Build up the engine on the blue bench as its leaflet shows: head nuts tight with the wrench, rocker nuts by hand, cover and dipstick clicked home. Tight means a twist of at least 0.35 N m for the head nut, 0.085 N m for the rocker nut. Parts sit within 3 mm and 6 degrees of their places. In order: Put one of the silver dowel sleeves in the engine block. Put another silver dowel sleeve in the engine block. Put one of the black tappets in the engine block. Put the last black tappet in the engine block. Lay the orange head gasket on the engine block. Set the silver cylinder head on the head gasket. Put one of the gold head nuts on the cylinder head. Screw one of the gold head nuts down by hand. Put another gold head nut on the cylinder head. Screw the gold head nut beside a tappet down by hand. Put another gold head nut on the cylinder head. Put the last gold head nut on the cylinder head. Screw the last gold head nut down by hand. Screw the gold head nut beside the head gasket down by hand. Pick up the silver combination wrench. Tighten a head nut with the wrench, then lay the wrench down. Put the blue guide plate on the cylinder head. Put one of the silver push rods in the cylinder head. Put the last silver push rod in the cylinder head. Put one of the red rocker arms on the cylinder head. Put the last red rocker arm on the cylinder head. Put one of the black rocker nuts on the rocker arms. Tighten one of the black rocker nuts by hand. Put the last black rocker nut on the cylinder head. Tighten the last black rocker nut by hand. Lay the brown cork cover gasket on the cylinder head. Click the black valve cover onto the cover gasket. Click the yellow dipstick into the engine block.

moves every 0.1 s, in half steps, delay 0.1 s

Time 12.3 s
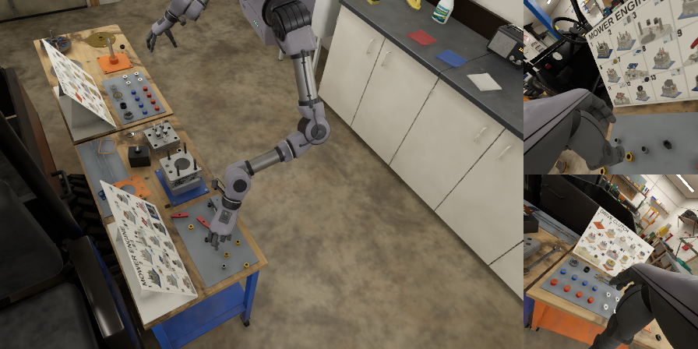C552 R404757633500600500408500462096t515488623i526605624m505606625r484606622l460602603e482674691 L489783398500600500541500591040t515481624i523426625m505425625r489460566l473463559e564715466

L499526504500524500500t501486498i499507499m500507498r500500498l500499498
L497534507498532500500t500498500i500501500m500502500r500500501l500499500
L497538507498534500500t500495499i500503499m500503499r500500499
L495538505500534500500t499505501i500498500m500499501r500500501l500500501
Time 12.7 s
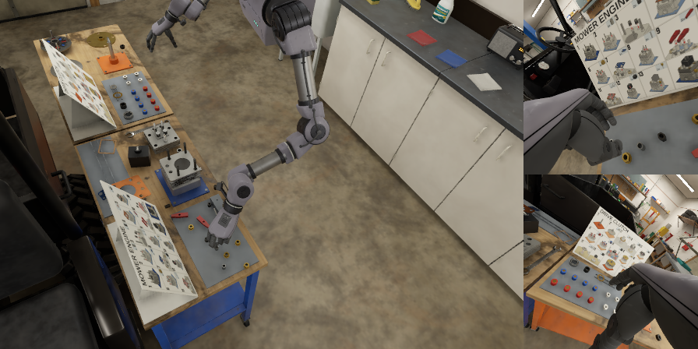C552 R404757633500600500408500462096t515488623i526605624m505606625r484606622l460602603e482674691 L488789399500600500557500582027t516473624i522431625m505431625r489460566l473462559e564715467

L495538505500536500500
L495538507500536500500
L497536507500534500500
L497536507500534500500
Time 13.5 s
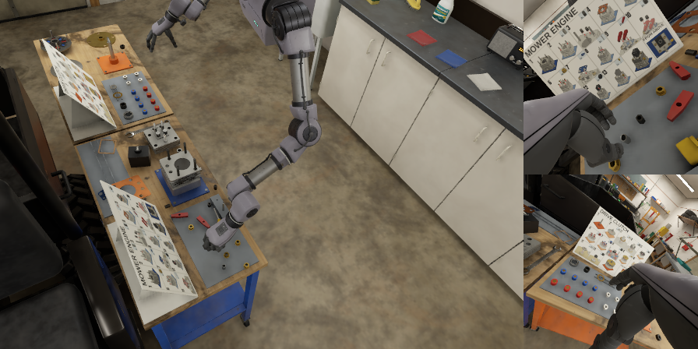C552 R404757633500600500408500462096t515488623i526605624m505606625r484606622l460602603e482674691 L487803401500600500587500549032t515477624i523430625m505430625r489460566l473462559e557717465

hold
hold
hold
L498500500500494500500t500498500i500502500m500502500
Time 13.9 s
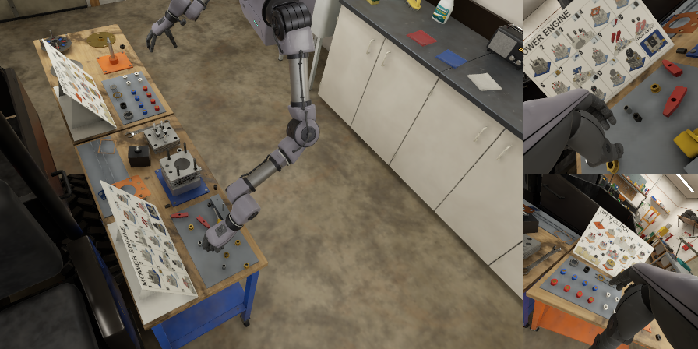C552 R404757633500600500408500462096t515488623i526605624m505606625r484606622l460602603e482674691 L486805401500600500590500545032t515477624i523430625m505430625r489460566l473462559e555717464

L494502501500488500500t500496499i500500501
L489502504502480500500t501489498i500503500m500505499r500500498l500500499
L484502503500474500500t500499500i500501500m500501500r500500501l500501500
L482502504500472500500t500497500i500503499m500502499r500500499
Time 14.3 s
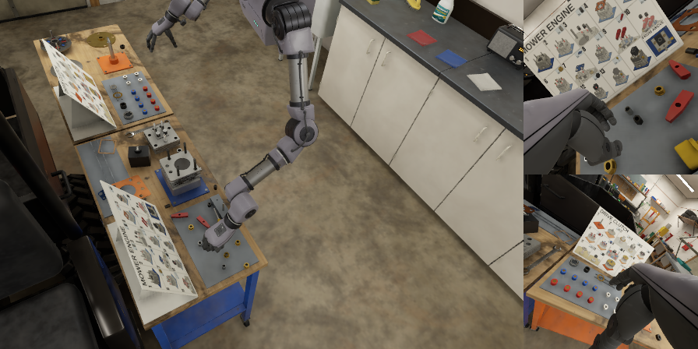C552 R404757633500600500408500462096t515488623i526605624m505606625r484606622l460602603e482674691 L485805402500600500584499554023t515470623i522431625m505433625r489460565l473462559e554718466

L482502504500472500500t499505501i500501500m500498500r500500501l500500501
L482500504498472500500
L482502504498470500500
L485504505500470500500
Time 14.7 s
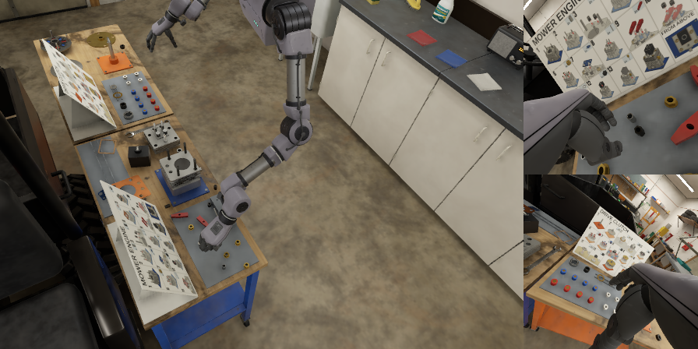C552 R404757633500600500408500462096t515488623i526605624m505606625r484606622l460602603e482674691 L481805402500600500572500569026t515473624i522432625m505432625r489460566l473462560e550721471

L484504503500470500500
L482502502500472500500
L482502504500472500500
L482500504500472500500
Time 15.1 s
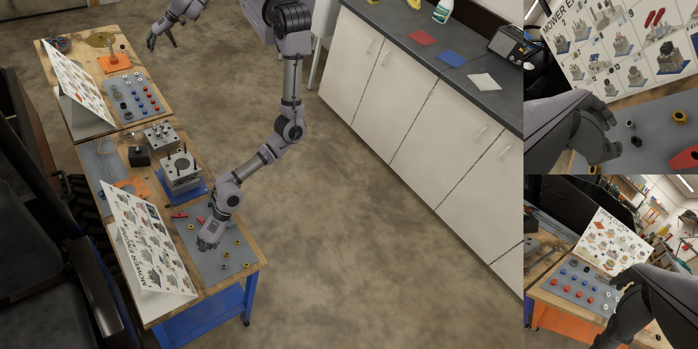C552 R404757633500600500408500462096t515488623i526605624m505606625r484606622l460602603e482674691 L478806403500600501556500583027t515474624i522433625m505432625r489460566l473462560e545724475

L484502503500472498500
L484502503498472500500
L482502504498470500500
L484502503500472500500
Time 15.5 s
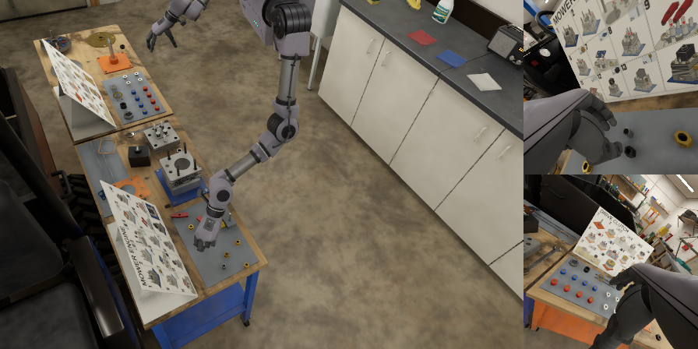C552 R404757633500600500408500462096t515488623i526605624m505606625r484606622l460602603e482674691 L475806403500600500538500593027t515474624i522433625m505432625r489460566l473462560e539725477

L482500502500472500500
L484502503500474500500
L487502505500478498500
L490502502500482498500
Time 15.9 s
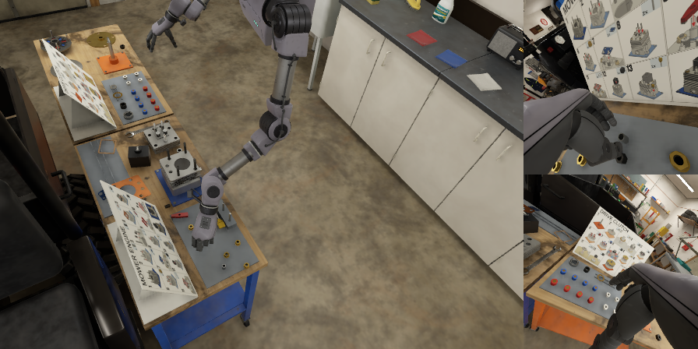C552 R404757633500600500408500462096t515488623i526605624m505606625r484606622l460602603e482674691 L471806404500600500519500598027t515474624i522433625m505432625r489460566l473462560e533726479

L492500500500488500500
L496500501500494500500
hold
hold
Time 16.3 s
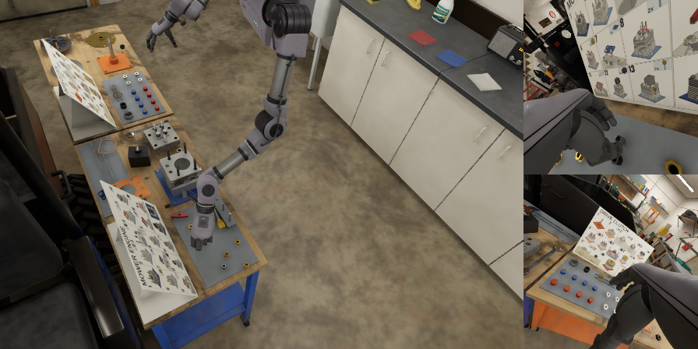C552 R404757633500600500408500462096t515488623i526605624m505606625r484606622l460602603e482674691 L470806404500600500512500599027t515474624i522433625m505432625r489460566l473462560e529726480

hold
L500506500
L500512500
L500520500
L500524502
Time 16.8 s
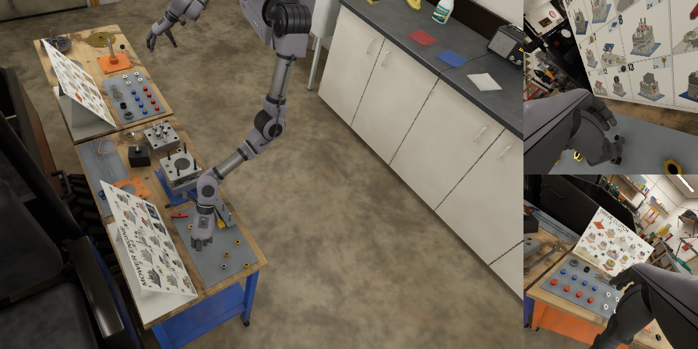C552 R404757633500600500408500462096t515488623i526605624m505606625r484606622l460602603e482674691 L470808404500600500512500599027t515474624i522433625m505432625r489460566l473462560e528726480

L500520502
L498514502
hold
hold
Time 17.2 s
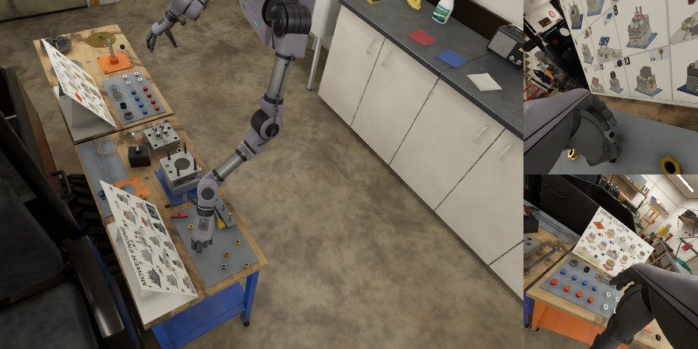C552 R404757633500600500408500462096t515488623i526605624m505606625r484606622l460602603e482674691 L470812405500600500512500599027t515474624i522433625m505432625r489460566l473462560e525725479

hold
Lt500497500i500503500m500503500
Lt500495500i500504500m500504500
Li500504500m500504500
Lt500496500i500504500m500504500
Lt500497500i500504500m500504500
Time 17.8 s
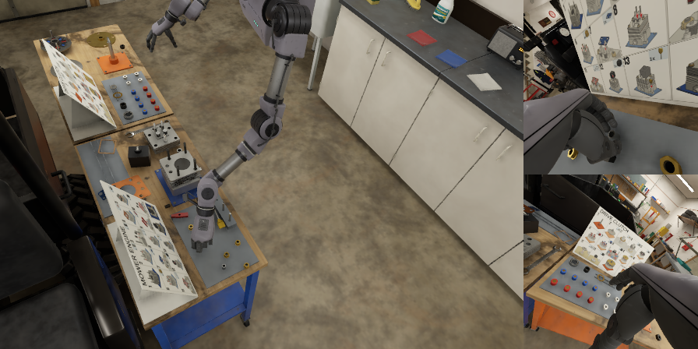C552 R404757633500600500408500462096t515488623i526605624m505606625r484606622l460602603e482674691 L470812405500600500512500599019t515470624i522436625m505435625r489460566l473462560e525725480

Lt500497500i500505500m500504500
Lt500496500i500505500m500504500
Lt500496500i500505500m500504500
Lt500496500i500505500m500504500
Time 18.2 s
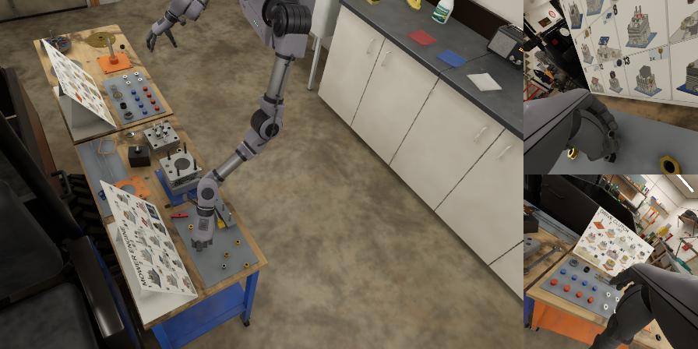C552 R404757633500600500408500462096t515488623i526605624m505606625r484606622l460602603e482674691 L470812405500600500512500599011t515467624i521441625m505440625r489460566l473462560e525725480

Lt500501500i500501500m500502500
Lt501494498i500503499m500502499r500500499l500500499
Lt502487495i500506497m500504497r500500497l500500497
Lt502481494i499508497m500506497
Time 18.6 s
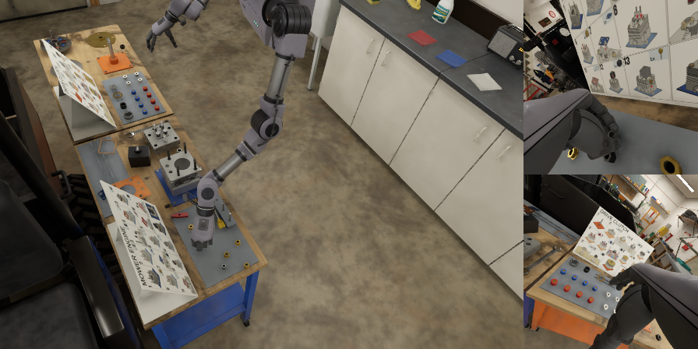C552 R404757633500600500408500462096t515488623i526605624m505606625r484606622l460602603e482674691 L470812405500600500512500599008t515466625i521443626m505442625r489460566l473462560e525725480

Lt502483494m500507497r500500497
Lt501485495r500500497l500500498
L500496500i499508497m500508496l500500498
L500486500r500500497l500500498
